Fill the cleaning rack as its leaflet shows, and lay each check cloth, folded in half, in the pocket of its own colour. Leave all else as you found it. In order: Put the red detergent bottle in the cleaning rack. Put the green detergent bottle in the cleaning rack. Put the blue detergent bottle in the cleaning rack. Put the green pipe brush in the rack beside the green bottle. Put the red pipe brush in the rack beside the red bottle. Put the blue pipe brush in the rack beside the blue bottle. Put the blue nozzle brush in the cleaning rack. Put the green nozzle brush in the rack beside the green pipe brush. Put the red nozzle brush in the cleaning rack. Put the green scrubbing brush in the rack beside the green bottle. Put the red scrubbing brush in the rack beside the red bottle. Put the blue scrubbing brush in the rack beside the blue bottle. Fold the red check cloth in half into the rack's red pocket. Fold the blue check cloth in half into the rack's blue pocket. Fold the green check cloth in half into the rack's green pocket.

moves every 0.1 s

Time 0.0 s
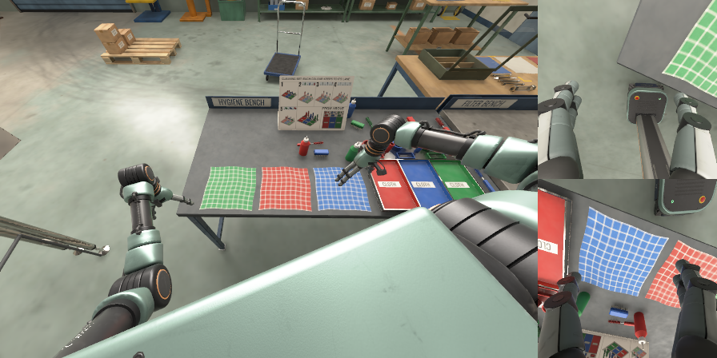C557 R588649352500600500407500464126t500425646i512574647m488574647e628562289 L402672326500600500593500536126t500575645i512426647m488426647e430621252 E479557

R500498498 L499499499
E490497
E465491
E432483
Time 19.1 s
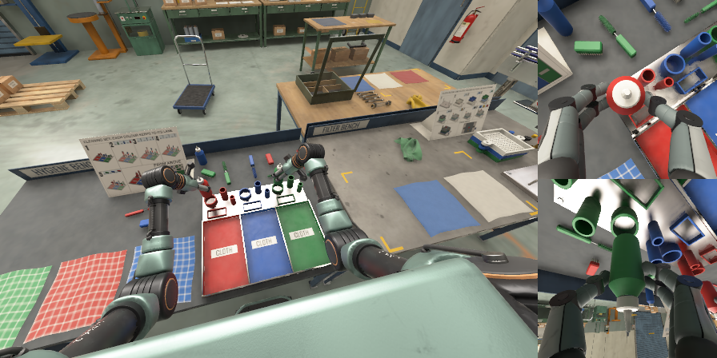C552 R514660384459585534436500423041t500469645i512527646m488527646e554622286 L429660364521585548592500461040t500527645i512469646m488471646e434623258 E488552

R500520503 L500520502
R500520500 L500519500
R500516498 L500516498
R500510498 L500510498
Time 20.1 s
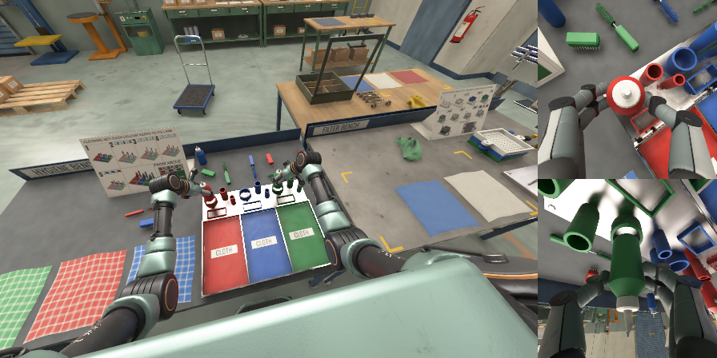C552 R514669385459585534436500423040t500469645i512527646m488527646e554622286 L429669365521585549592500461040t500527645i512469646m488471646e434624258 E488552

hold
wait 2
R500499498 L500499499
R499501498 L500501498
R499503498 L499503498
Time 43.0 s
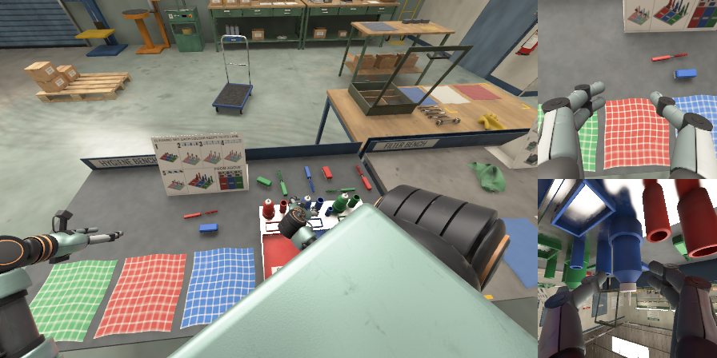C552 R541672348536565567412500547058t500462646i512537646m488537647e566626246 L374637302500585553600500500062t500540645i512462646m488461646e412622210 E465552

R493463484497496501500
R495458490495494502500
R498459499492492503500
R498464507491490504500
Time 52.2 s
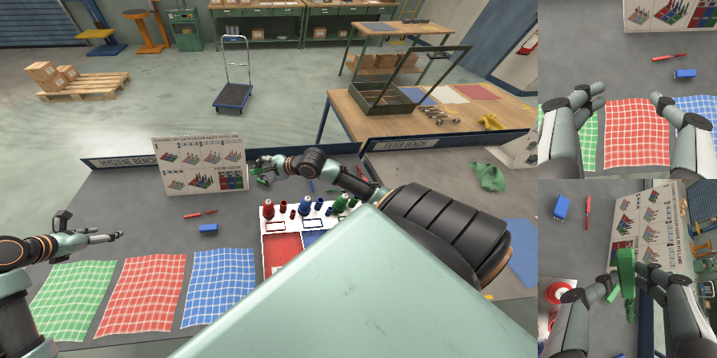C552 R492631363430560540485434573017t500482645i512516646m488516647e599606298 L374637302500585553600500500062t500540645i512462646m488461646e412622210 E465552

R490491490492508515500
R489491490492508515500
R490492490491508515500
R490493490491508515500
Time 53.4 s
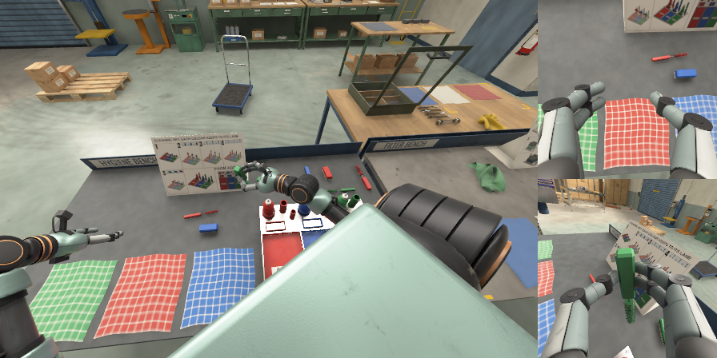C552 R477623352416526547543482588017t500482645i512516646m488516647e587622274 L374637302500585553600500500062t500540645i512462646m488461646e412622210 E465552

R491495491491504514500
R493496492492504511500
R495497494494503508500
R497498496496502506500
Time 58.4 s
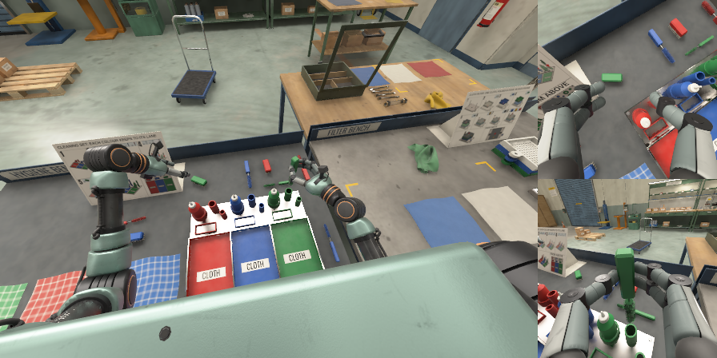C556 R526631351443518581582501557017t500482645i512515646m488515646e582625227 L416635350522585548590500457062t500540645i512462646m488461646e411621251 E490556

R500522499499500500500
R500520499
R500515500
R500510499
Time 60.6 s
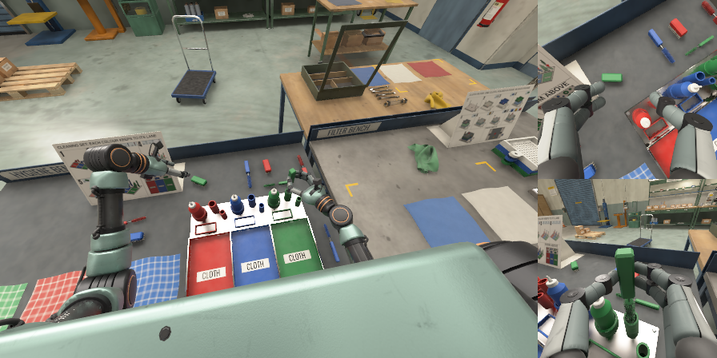C556 R526647351443518580582502557017t500482645i512515646m488515646e576627227 L416635350522585548590500457062t500540645i512462646m488461646e411621251 E490556

R501505499
R500504499
R500504499
R500505499
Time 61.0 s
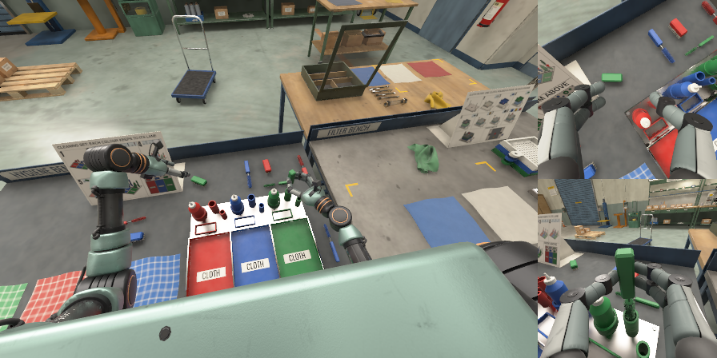C556 R526649351443518580582502557017t500482645i512515646m488515646e575627227 L416635350522585548590500457062t500540645i512462646m488461646e411621251 E490556

R501505499
R501505499
R501505499
R500505499
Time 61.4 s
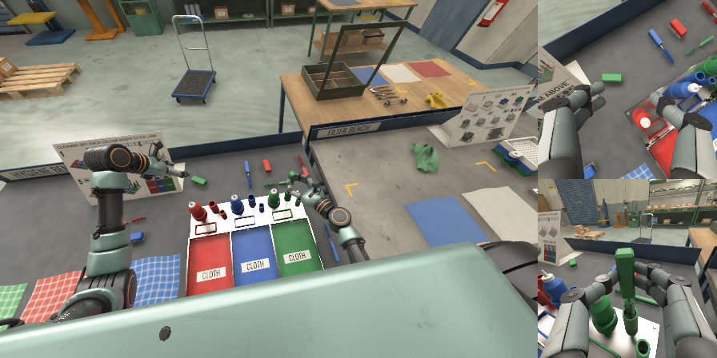C556 R526652351443518580582502557017t500482645i512515646m488515646e575627227 L416635350522585548590500457062t500540645i512462646m488461646e411621251 E490556

R500505499
R500505499
R500505499
R501505499
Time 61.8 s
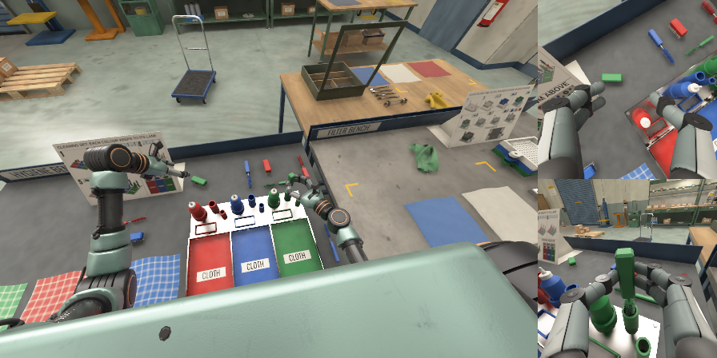C556 R526654351443518580582502557017t500482645i512515646m488515646e574627228 L416635350522585548590500457062t500540645i512462646m488461646e411621251 E490556

R501505499
R501505499
R500505498
R500505498
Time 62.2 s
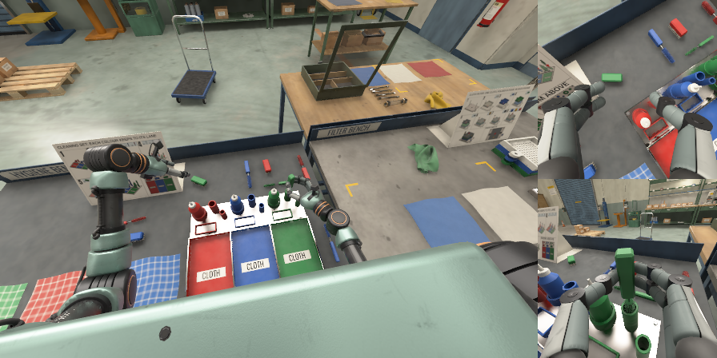C556 R526657351443518580582502557017t500482645i512515646m488515646e574627228 L416635350522585548590500457062t500540645i512462646m488461646e411621251 E490556

R500505499
R500505500
R501505499
R501504499
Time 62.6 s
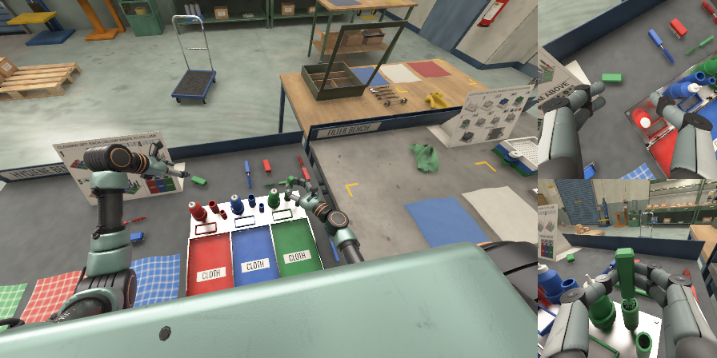C556 R526659351443518580582502557017t500482645i512515646m488515646e573628228 L416635350522585548590500457062t500540645i512462646m488461646e411621251 E490556

R500504499
R500504499
R500504499
R501503499
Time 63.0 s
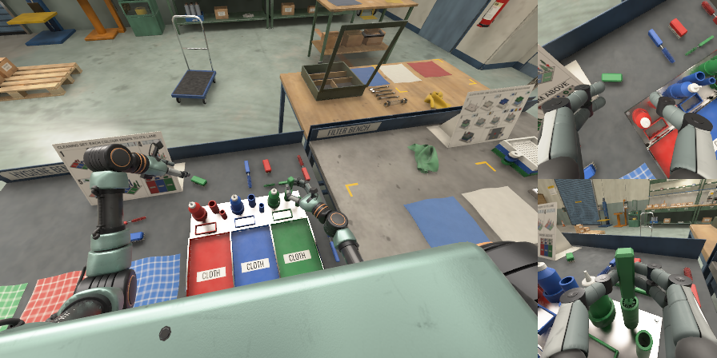C556 R526661351443518580582502557017t500482645i512515646m488515646e573628229 L416635350522585548590500457062t500540645i512462646m488461646e411621251 E490556

R501499499
hold
hold
hold
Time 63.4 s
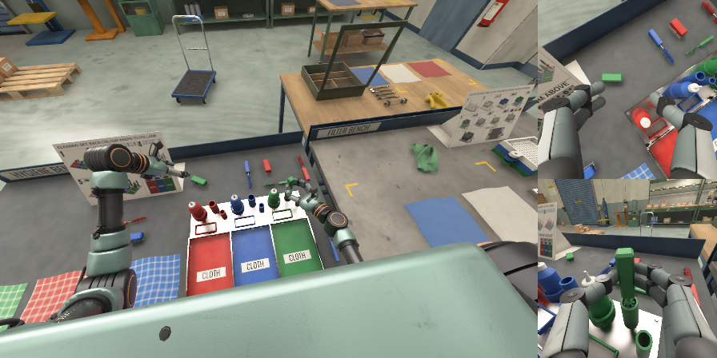C556 R526661351443518580582502557017t500482645i512515646m488515646e573628229 L416635350522585548590500457062t500540645i512462646m488461646e411621251 E490556

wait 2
Rt500513495i500492497m500490496
Rt500505499i500497499m500496499
Rt500499500i500501500m500501500
Rt500498500i500502500m500502500
Rt500497500i500503500m500503500
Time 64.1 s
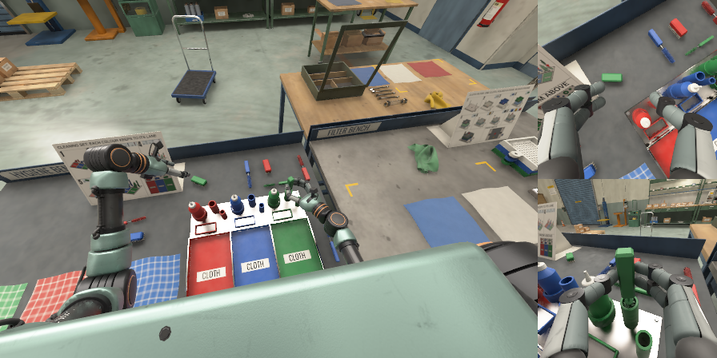C556 R526661351443518580582502557020t500480645i512517646m488517647e573628229 L416635350522585548590500457062t500540645i512462646m488461646e411621251 E490556

Rt500496500i500504500m500504500
Rt500490500i500510500m500511500
Rt500493500
Rt500495500i500507501
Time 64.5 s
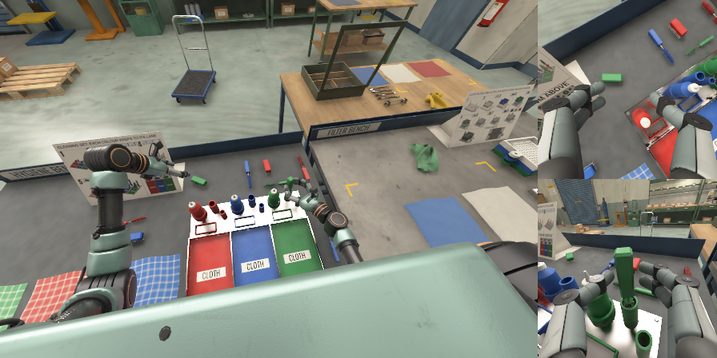C556 R526661351443518580582502557034t500473645i512523646m488524647e573628229 L416635350522585548590500457062t500540645i512462646m488461646e411621251 E490556

hold
Ri500502500
Ri500501500
hold
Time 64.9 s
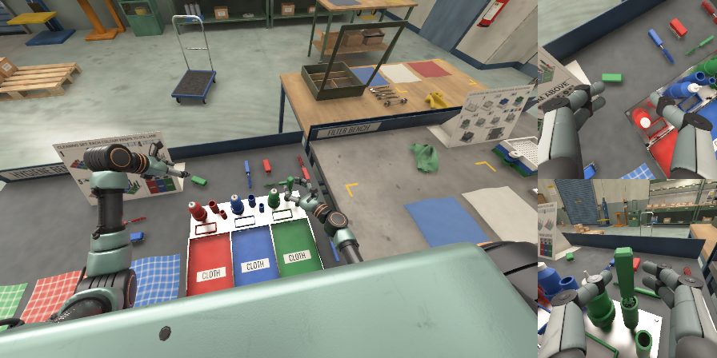C556 R526661351443518580582502557041t500470646i512528647m488529647e573628229 L416635350522585548590500457062t500540645i512462646m488461646e411621251 E490556

hold
hold
R506495491
R512491484500499499500
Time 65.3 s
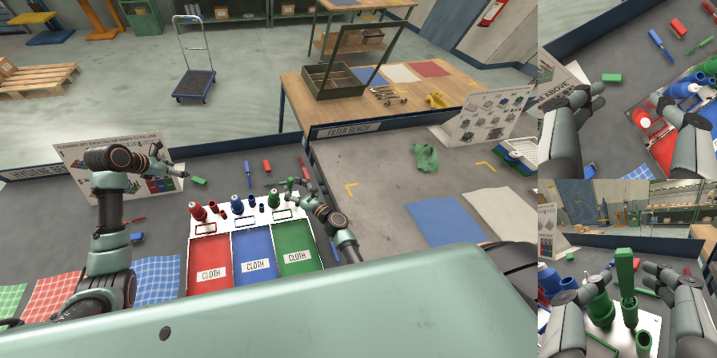C556 R527661350443518580582502557041t500470646i512529647m488529647e574627228 L416635350522585548590500457062t500540645i512462646m488461646e411621251 E490556

R519487479502497495500
R521485480505495492500
R519487488507493489500
R514490497508492486500
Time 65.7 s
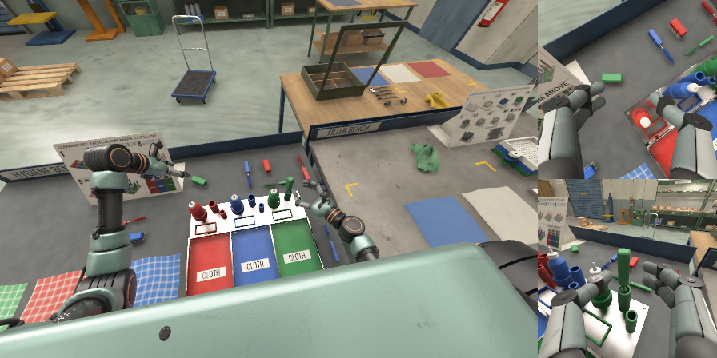C556 R534655343440520577577490563041t500470646i512529647m488529647e588622223 L416635350522585548590500457062t500540645i512462646m488461646e411621252 E490556

R511492502509491486500
R510491503509491485500
R510492502509491485500
R511492502509491485500
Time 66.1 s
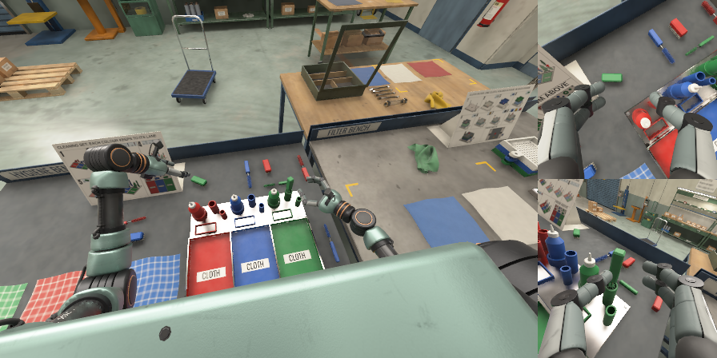C556 R539652344435524572563466569041t500470646i512529647m488529647e598618227 L416635350522585548590500457062t500540645i512462646m488461646e411621251 E490556

R512492502508491486500
R511491502508491485500
R511492502508491485500
R511492502508491485500
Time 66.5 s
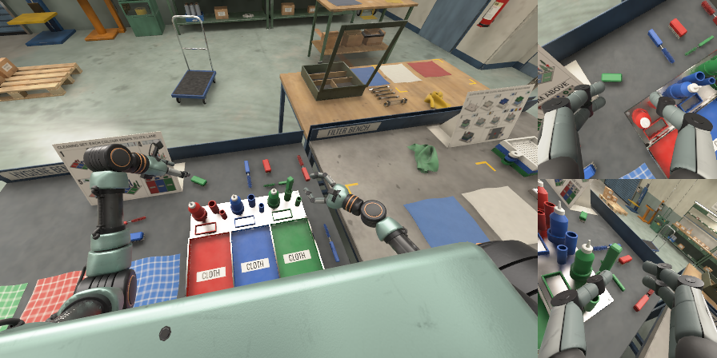C556 R543649345431531566544445571041t500470646i512529647m488529647e609612233 L416635350522585548590500457062t500540645i512462646m488461646e411621251 E490556

R511492502507491486500
R510491502507491486500
R510491503507490485500
R510493504507490485500
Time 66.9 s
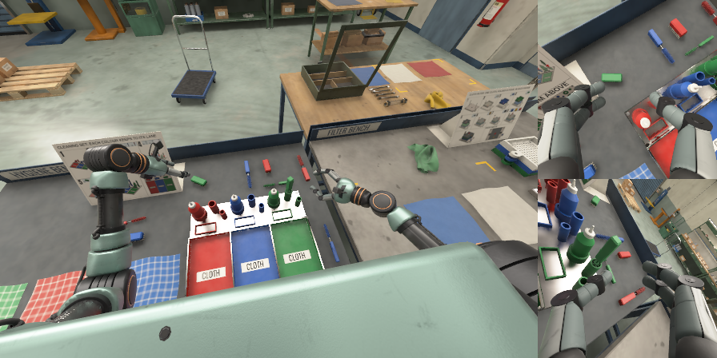C556 R548646346430539560520431569041t500470646i512529647m488529647e618605239 L416635350522585548590500457062t500540645i512462646m488461646e411621251 E490556

R509495506507490485500
R508498509507490485500
R507500512506490485500
R505502513506490485500
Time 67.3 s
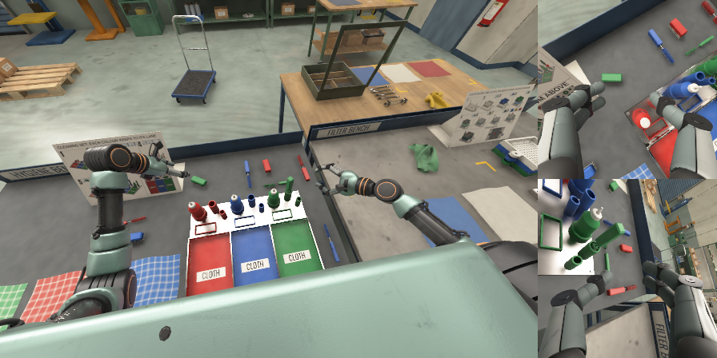C556 R551646350431549554494423563041t500470646i512529647m488529647e620603246 L416635350522585548590500457062t500540645i512462646m488461646e411621251 E490556

R504503514506489485500
R504503514506489485500
R505503515505490485500
R505503515505490485500
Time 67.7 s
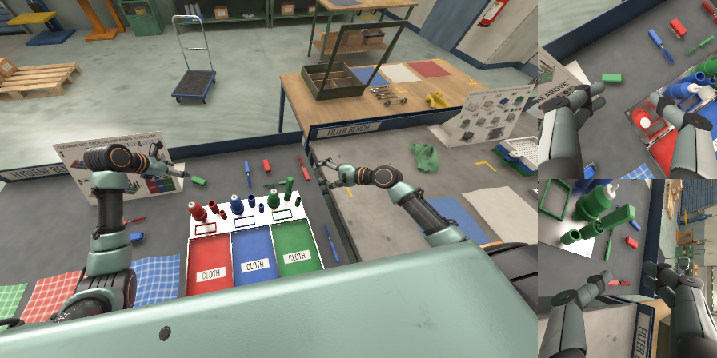C556 R553648356435559548468422553041t500470645i512529647m488529647e616608253 L416635350522585548590500457062t500540645i512462646m488461646e411621251 E490556

R505503515504489485500
R505503515504489485500
R504502515504489485500
R504503515504488485500
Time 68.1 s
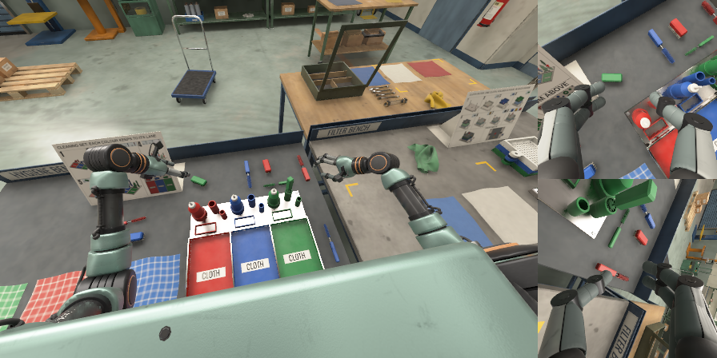C556 R556650363442570542443429541041t500470645i512529647m488529647e608612262 L416635350522585548590500457062t500540645i512462646m488461646e411621251 E490556

R504503515503488485500
R504504515503489485500
R502506514502489485500
R500509513502488484500
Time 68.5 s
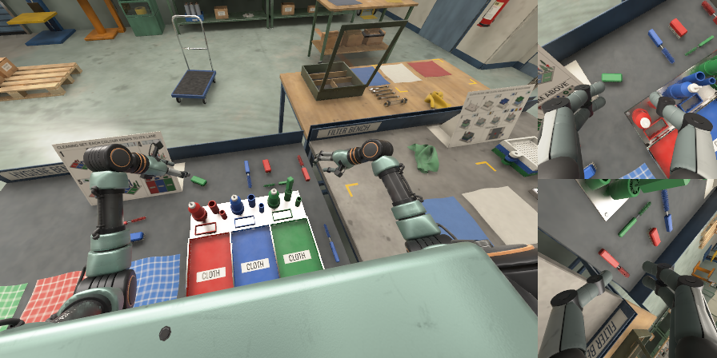C556 R558653370452580535423442526041t500470645i512529647m488529647e599616271 L416635350522585548590500457062t500540645i512462646m488461646e411621251 E490556

R497512511501488484500
R495515510501489485500
R494516510501489485500
R493517510500488485500
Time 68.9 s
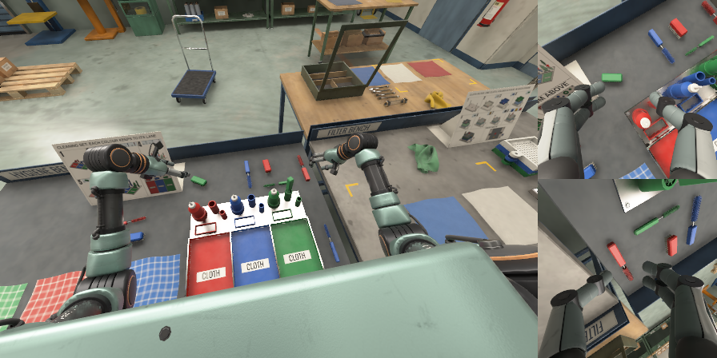C556 R556660375465589529408461510041t500470645i512529647m488529647e586619279 L416635350522585548590500457062t500540645i512462646m488461646e411621251 E490556

R493518510499488485500
R493519510498488485500
R493518510498489485500
R493518510498489485500
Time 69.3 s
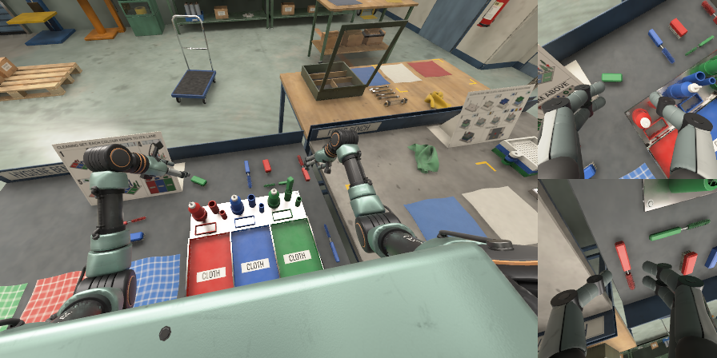C556 R554668379481596522402482494041t500470645i512529647m488529647e573619287 L416635350522585548590500457062t500540645i512462646m488461646e411621251 E490556

R494516509498490487500
R495513507498491489500
R497509505499494491500
R498506503499496494500
